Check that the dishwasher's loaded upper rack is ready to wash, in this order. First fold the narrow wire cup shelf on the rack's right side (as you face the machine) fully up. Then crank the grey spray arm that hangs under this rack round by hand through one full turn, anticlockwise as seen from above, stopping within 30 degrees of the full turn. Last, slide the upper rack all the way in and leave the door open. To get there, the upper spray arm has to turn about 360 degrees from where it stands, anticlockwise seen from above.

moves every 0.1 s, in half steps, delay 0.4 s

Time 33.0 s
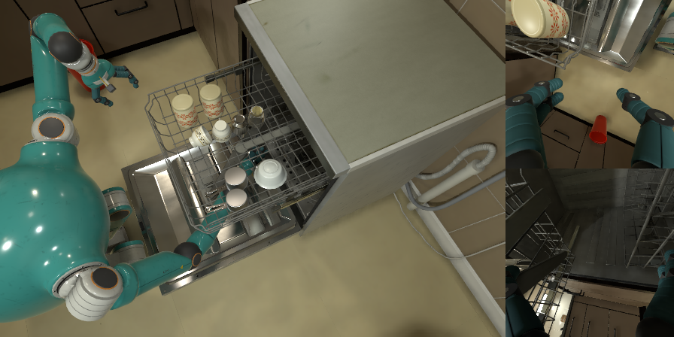C566 R520779401555474579515597521126t500398626i512602629m488601630e454773291 L407707406520597516424526440079t500549645i512453647m488453647e353686447

R469500513
R469500511
R469500507
R466500506
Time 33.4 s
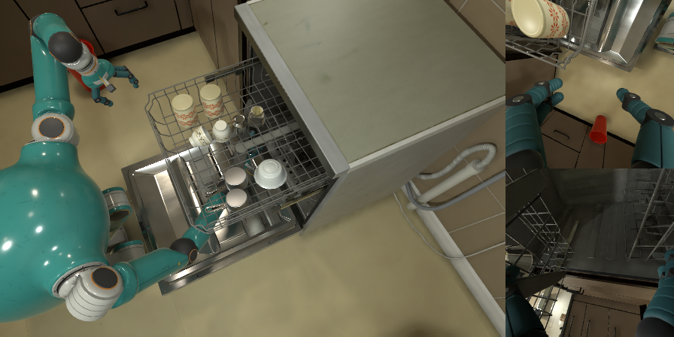C566 R515779405555474579515597521126t500398626i512602629m488601630e450774294 L407707406520597516424526440079t500549645i512453647m488453647e353686447

R468500504
R468500502
R468500498
R467500494
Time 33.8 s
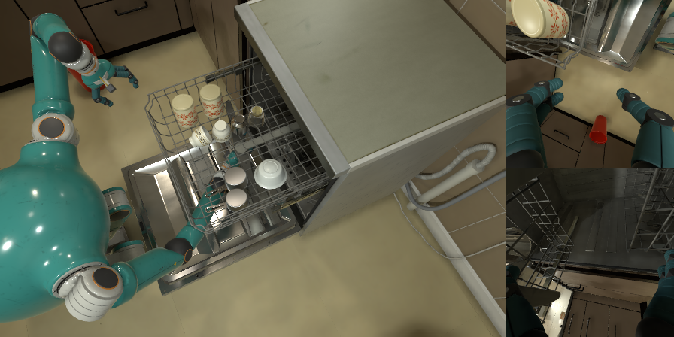C566 R508779407555474579515597521126t500398626i512602629m488601630e445776295 L407707406520597516424526440079t500549645i512453647m488453647e353686447

R469500491
R469500489
R470500487e466518486
R470500485
